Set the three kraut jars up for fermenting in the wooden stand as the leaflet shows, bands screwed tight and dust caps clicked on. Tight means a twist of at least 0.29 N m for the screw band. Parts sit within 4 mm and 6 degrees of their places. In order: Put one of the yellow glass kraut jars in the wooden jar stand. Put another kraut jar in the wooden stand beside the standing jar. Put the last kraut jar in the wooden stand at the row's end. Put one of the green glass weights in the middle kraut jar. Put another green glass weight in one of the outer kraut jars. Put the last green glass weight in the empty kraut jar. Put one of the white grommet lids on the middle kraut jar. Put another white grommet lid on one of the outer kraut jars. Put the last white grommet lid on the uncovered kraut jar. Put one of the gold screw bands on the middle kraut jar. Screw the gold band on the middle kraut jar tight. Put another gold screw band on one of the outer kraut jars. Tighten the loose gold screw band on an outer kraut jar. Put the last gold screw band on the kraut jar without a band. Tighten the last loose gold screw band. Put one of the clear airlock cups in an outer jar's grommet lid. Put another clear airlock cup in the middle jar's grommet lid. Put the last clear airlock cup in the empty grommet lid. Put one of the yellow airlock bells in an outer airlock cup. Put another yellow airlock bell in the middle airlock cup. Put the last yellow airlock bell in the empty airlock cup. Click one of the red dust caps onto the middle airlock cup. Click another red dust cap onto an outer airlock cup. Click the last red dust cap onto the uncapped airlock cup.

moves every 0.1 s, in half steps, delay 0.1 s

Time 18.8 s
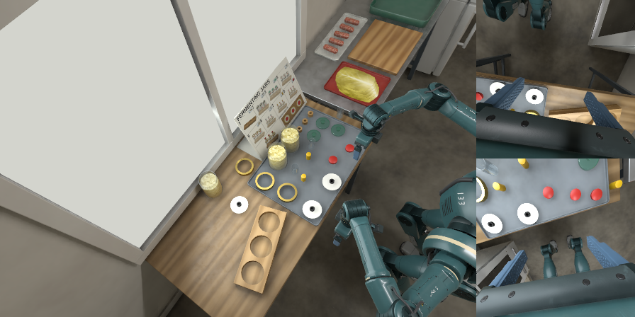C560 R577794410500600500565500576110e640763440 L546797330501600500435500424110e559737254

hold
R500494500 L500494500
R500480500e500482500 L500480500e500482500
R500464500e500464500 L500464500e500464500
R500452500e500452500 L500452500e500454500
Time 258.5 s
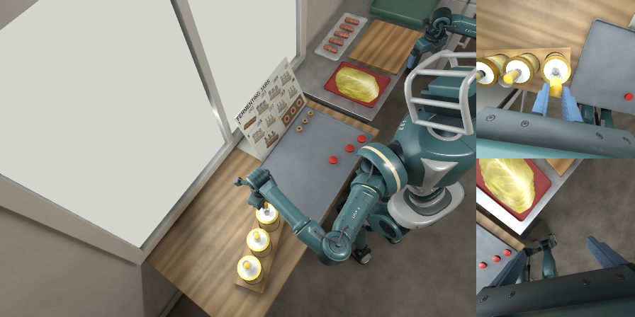C560 R654785504499600500594500533110e721749477 L476787353499600500558501581022e526742300

L500512500
L500512500
L500516500
L500520500
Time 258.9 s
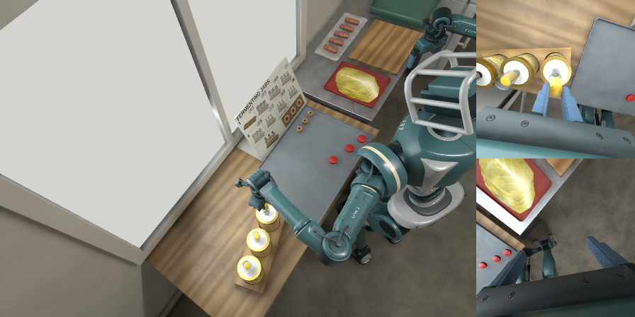C560 R654785504499600500594500533110e721749477 L476790353499600500558501581022e526742300

L500520500
L500520500
L500520500
L500516500
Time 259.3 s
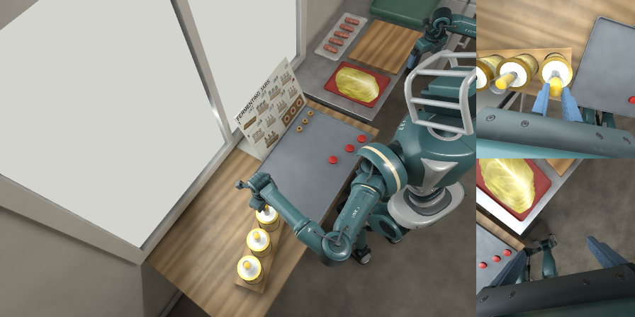C560 R654785504499600500594500533110e721749477 L476794353499600500558500581022e526742300

L500512500
L500508500
L500506500
hold
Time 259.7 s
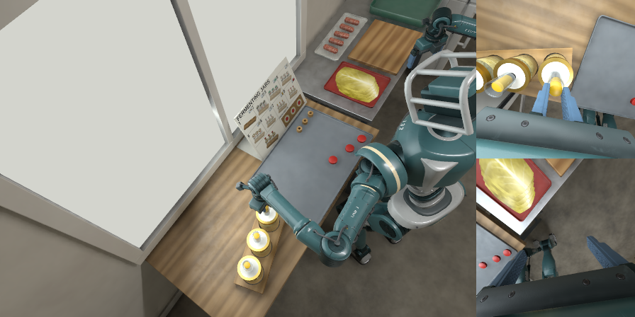C560 R654785504499600500594500533110e721749477 L476797353499600500558501581022e526742300

L500502500
hold
hold
L500500500500500500514
L500498500500500500511
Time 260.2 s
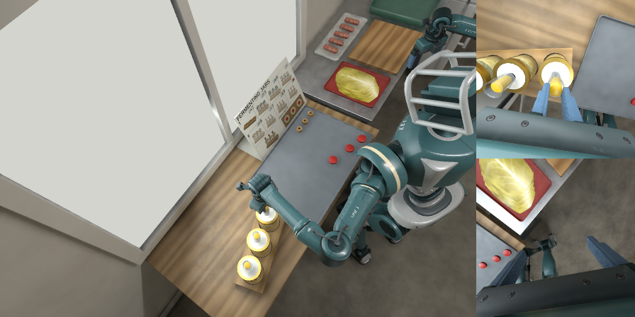C560 R654785504499600500594500533110e721749477 L476797353499600500558501581022e526742300

hold
hold
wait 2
L506488509
L512478522500500500504
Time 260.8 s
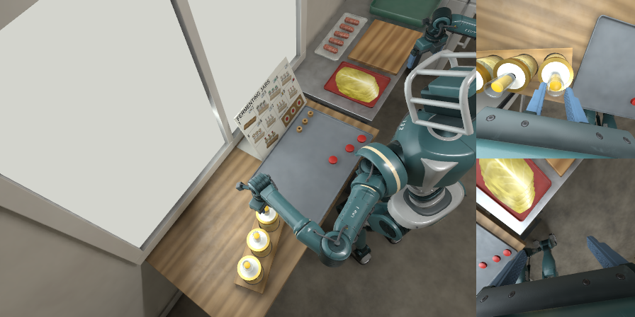C560 R654785504499600500594500533110e721749477 L476797353499600500558501581033e526742300

L527482547e483506511
L540496570500500500505e470514521
L550512584
L556524590500500500504
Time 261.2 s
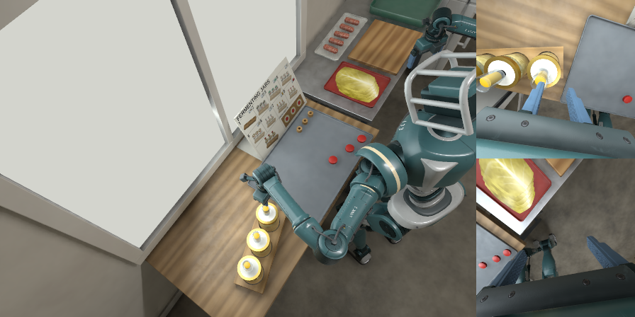C560 R654785503499600500594500533110e720749477 L481794362499600500558501581042e523743302

L561532589
L564536584501500498505
L565538579
L567540576501500498504
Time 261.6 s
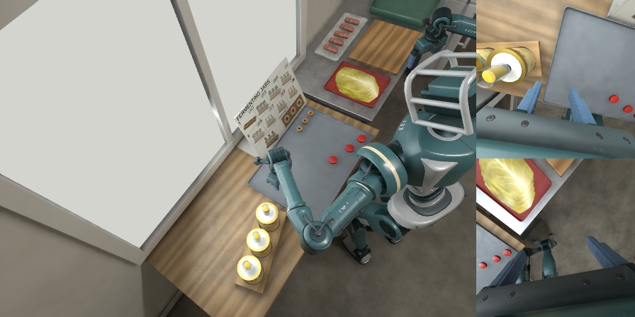C560 R654785504499600500594500533110e720749477 L494800380499600500558501581051e514745310

L568542574
L570542571500500500504
L574544569
L577544565
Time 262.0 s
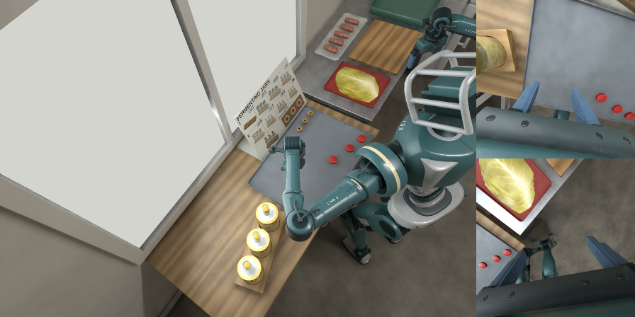C560 R654785504500600500594500533110e720749477 L508809396499600500558501581059e503751323

L579546562
L580546560
L580548556e477548595
L583548553
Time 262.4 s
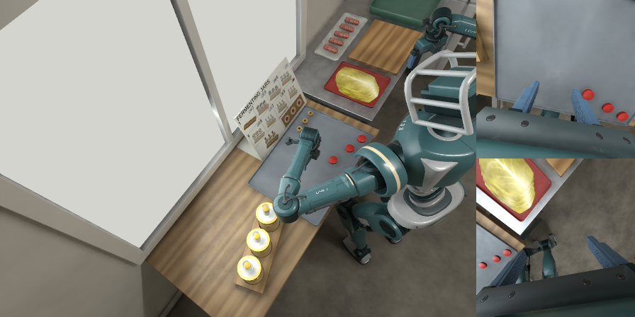C560 R654785503500600500594500533110e720749477 L525818409499600500558501581059e495762343

L583550548
L585554542
L580556539
L572554533
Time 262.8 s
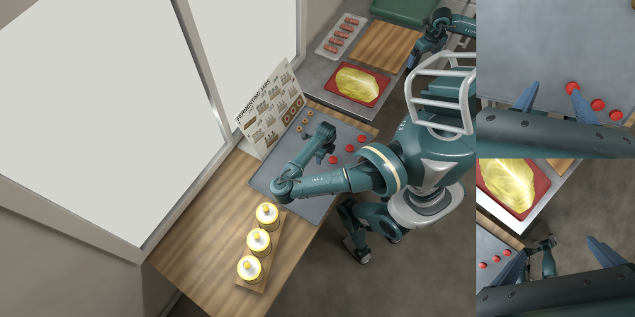C560 R654785504500600500594500533110e720749477 L543829419499600499558501581059e494774364

L551546524
L533538515
L517526507
L508518503
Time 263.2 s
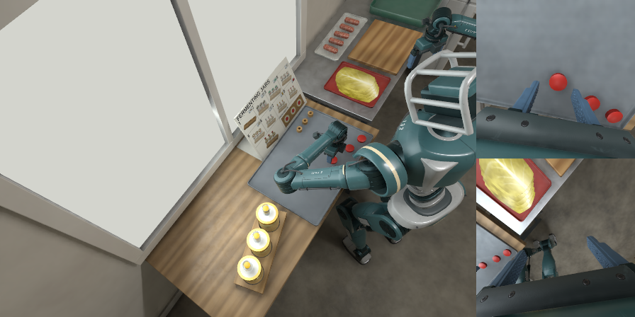C560 R654785504499600500594500533110e720749477 L554839425499600500558501581059e499784376

hold
L502502501
hold
L500500500
L500502500
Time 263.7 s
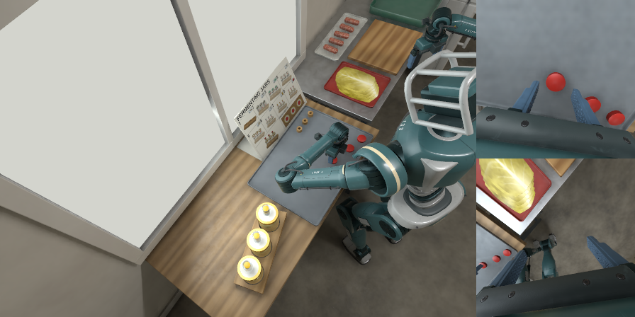C560 R654785504499600500594500533110e720749477 L555842425499600500558501581059e499785377

L500512500
L500522500
L497528501
L497530501
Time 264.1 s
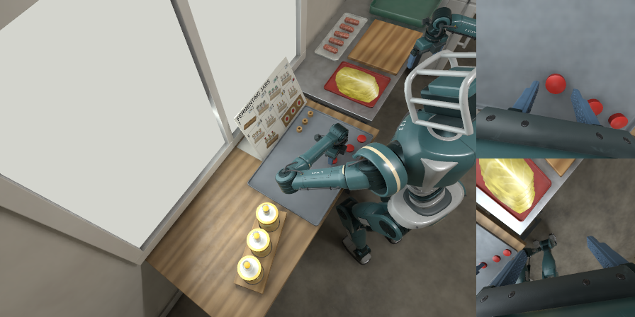C560 R654785504499600500594500533110e720749477 L555845425499600500558501581059e500786377

L500524500
L500516500502500501471
L500510500
L500506500
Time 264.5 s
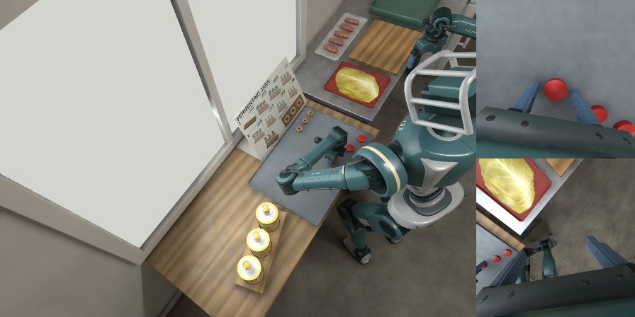C560 R654785504499600500594500533110e720749477 L555849425499600500558500581054e500788376

hold
L500502500
hold
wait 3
L494482498
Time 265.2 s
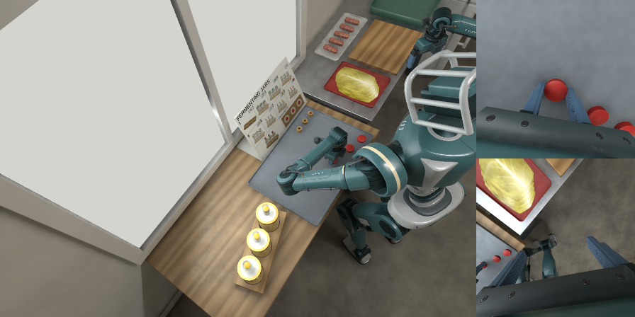C560 R654785503499600500594500533110e720749477 L555850425499600500558500581039e501788376

L485462497
L462442492
L440432486e471440454
L422432480
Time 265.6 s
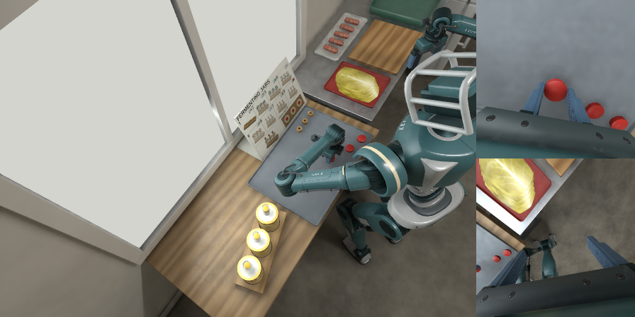C560 R654785504499600500594500533110e720749477 L550841424499600501558500581039e498784373

L414436474
L411440467
L409444463
L410448459
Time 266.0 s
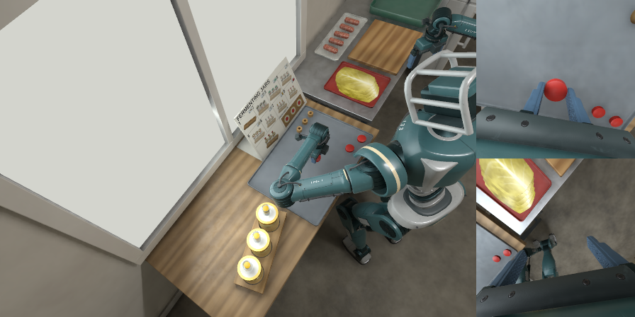C560 R654785504499600500594500533110e720749477 L532828418499600501558500581039e494770357

L410450455
L413452450
L414452445
L416454442
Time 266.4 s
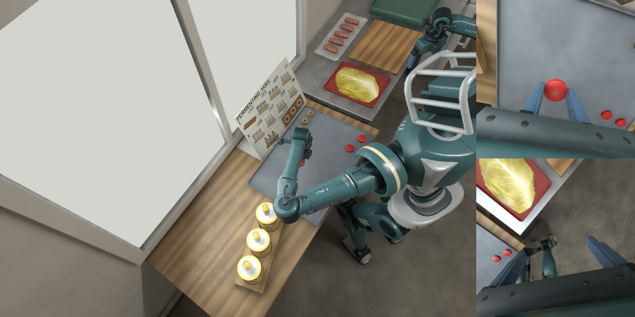C560 R654785504499600500594500533110e721749477 L513817408499600501558500581039e496760339

L418454438
L423456432
L426456427
L430456425e538478446
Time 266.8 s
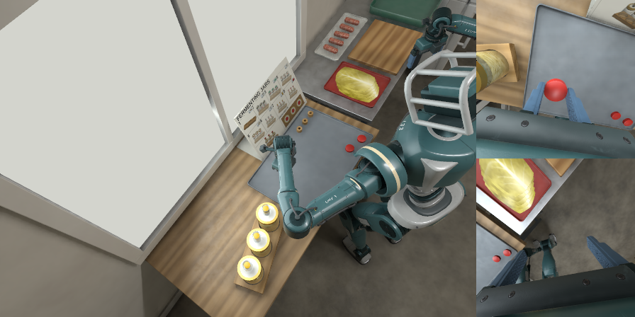C560 R654785504499600500594500533110e721749477 L496807395499600501558500581039e503752324

L434456422e540486447
L440460417
L443460409
L447462407
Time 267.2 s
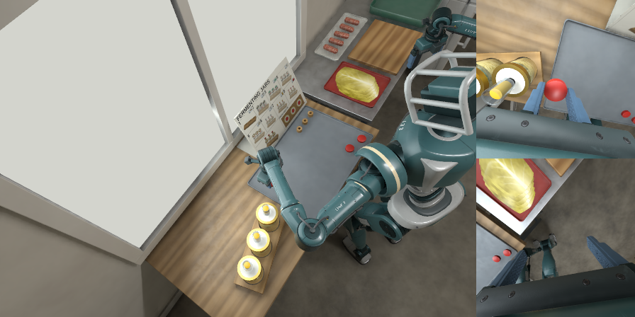C560 R654785504499600500594500533110e720749477 L482798378499600501558500581039e511747312

L453464404
L457468402
L462470398e540492469
L468476397e538496472
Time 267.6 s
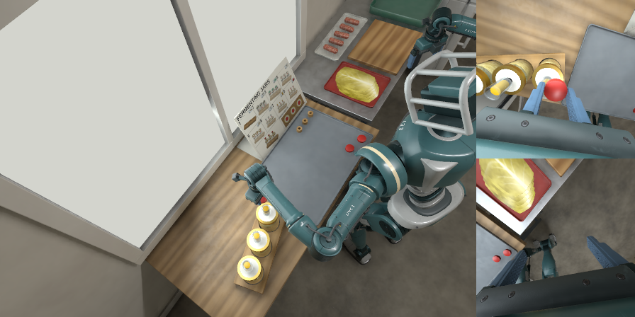C560 R654785504499600500594500533110e720749477 L472791357499600501558500581039e521743304

L472482395e535496476
L478490396
L482500404
L489514426
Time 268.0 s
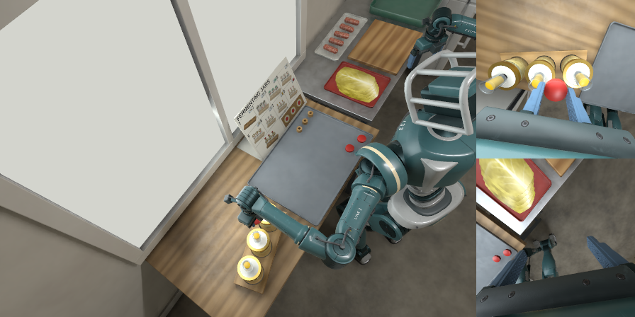C560 R654785504499600500594500533110e720749477 L467788336499600501558500581039e529743298

L493524452
L498524477
L500518493
hold
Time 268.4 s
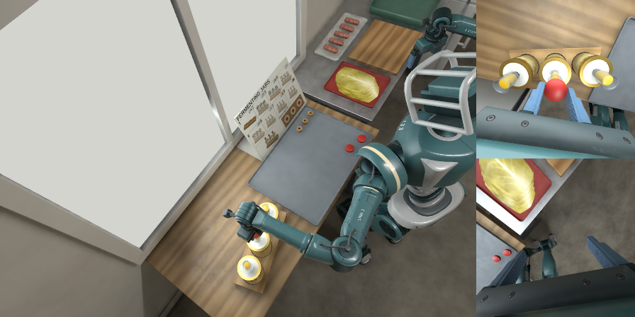C560 R654785504499600500594500533110e721749477 L466792327499600501558500581039e533742296

L500502500
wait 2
L500510500
L500520500
L500520500
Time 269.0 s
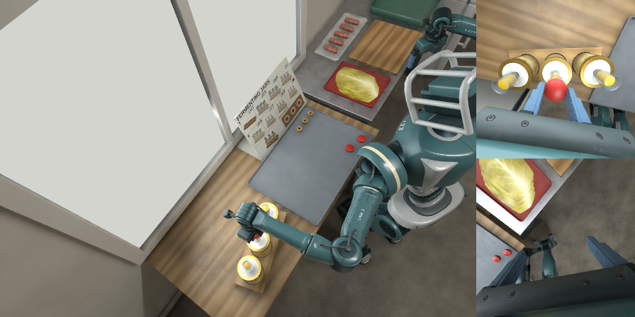C560 R654785504499600500594500533110e721749477 L466793326499600500558500581039e533743296

L500516500
L500512500
L500510500
L500510500
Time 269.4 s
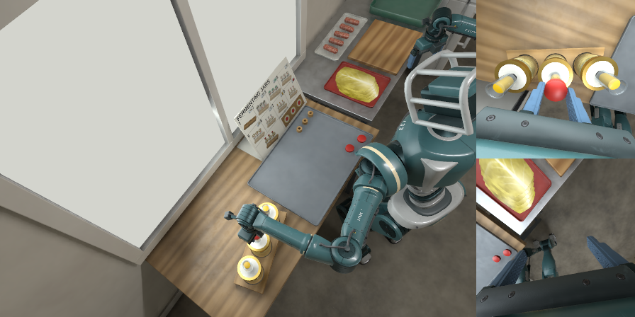C560 R654785504499600500594500533110e720749477 L466797327499600501558500581039e533743296

L500508500e501508498
L500508500
L500508500
hold
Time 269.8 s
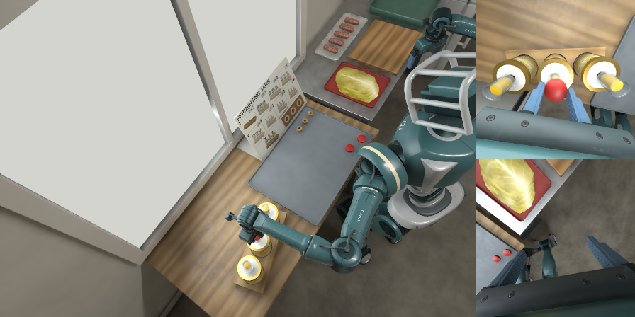C560 R654785503499600500594500533110e720749477 L466799326499600500558500581039e533744296

L500506500
hold
L500504500
L500502500
hold
hold
L500502500500500500514
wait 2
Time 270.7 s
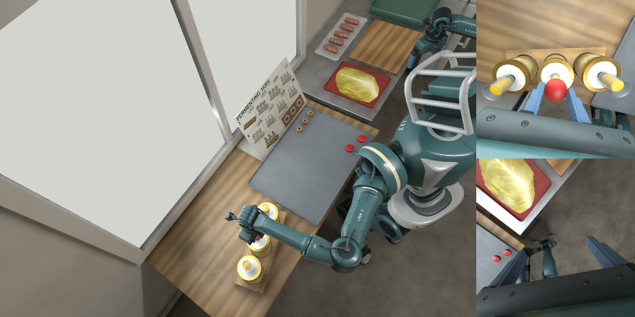C560 R654785504499600500594500533110e720749477 L466799326499600500558500581039e533744296

hold
hold
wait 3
L504482505
L509464516
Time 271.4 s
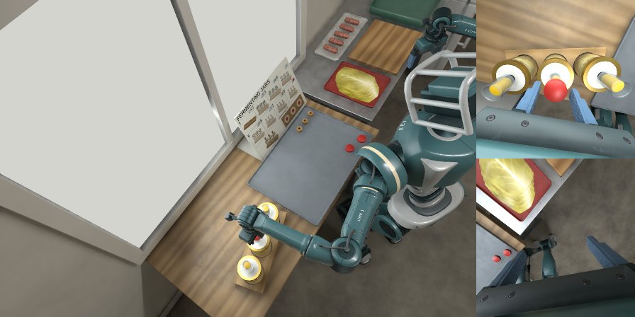C560 R654785504499600500594500533110e720749477 L466799326499600500558500581053e533744296

L522456543500502500500
L534462571500502500505e492498504
L546480590499504497500e486502507
L551496596e482502509
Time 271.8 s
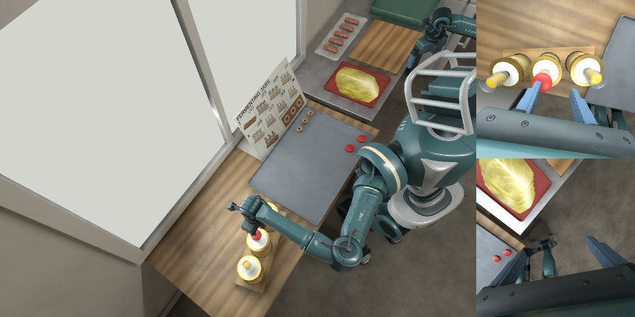C560 R654785504499600500594500533110e720749477 L470791335498600500559501581055e533743296

L554508599500504500500e477502513
L556514597e472504517
L558520596501504498500e464506522
L561524593501504498500e461506527
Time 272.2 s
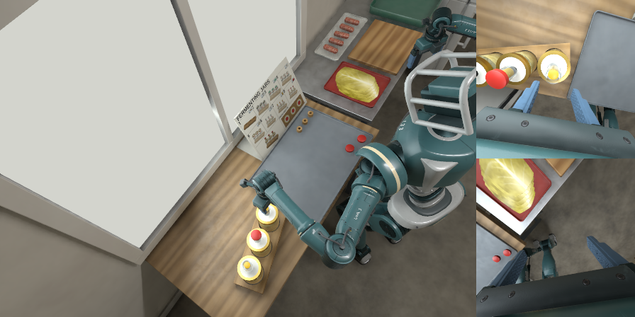C560 R654785504499600500594500533110e720749477 L481792355498600500561501579058e528743299

L564528591501504498503e456506533
L567528588500504500500e451516537
L566528585502504501497
L567530583
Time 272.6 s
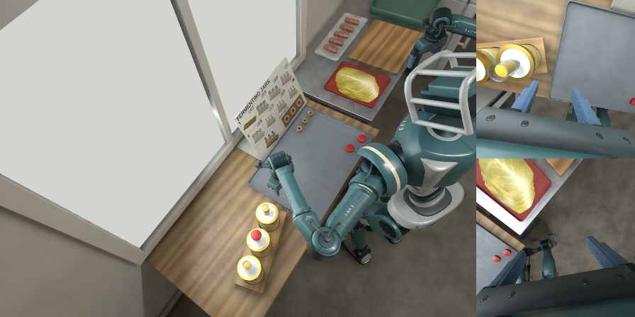C560 R654785504499600500594500533110e720749477 L495797374499600500563501578061e518745306

L572532584501504498500
L573532582
L575534579501504498500
L579534576
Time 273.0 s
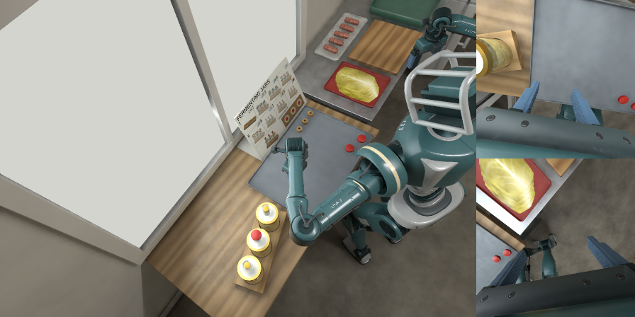C560 R654785504500600500594500533110e720749477 L510804392499600500565501576058e506750319

L581532573500504500505
L582532572500504500500
L583534570
L584536568501502498497e482548625
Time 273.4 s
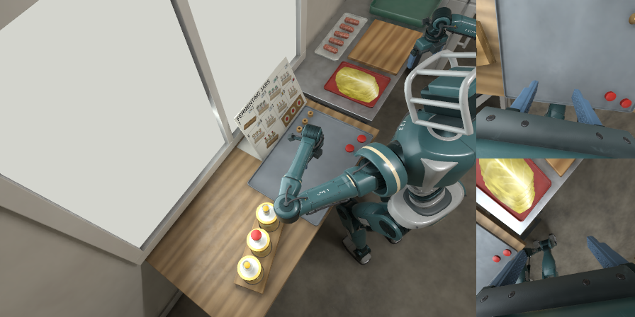C560 R654785504500600500594500533110e720749477 L527811407499600500567501574063e495760342

L585538567503504499500
L586538562502504501500
L588540559500504500500
L590542555
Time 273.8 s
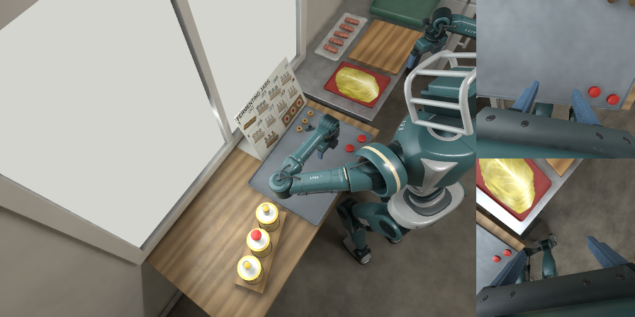C560 R654785504500600500594500533110e720749477 L545819421499600500569500573060e494771368

L592544554501504498500
L591546551
L583552545500504500500
L573556539
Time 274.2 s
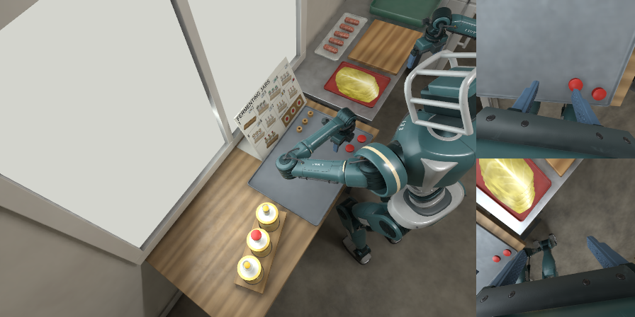C560 R654785504500600500594500533110e720749477 L564828433499600500570500571060e503782392

L553552528
L532542517
L514530507
L505520503
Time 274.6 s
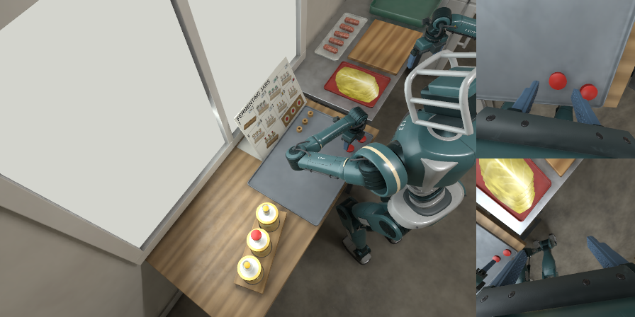C560 R654785504499600500594500533110e720749477 L576839439499600500571501570060e512789402

L502510501
hold
hold
hold
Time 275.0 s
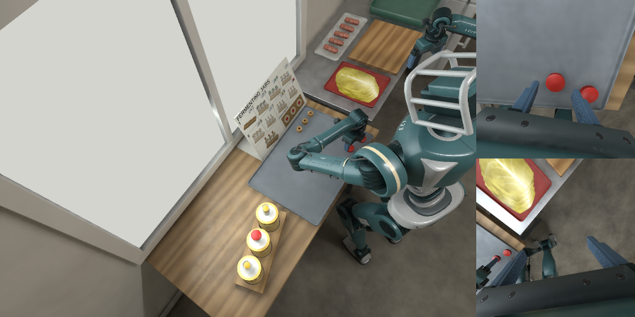C560 R654785504499600500594500533110e720749477 L576842439499600500571501570060e513791402

L500512500
L500524500
L500530500
L499530502e501504496
L500524500
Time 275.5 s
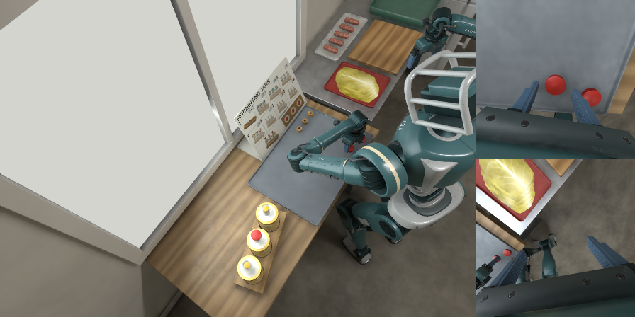C560 R654785504499600500594500533110e720749477 L576846439499600500571501570060e513792401

L500516500500502500470
L500510500
L500506500
hold
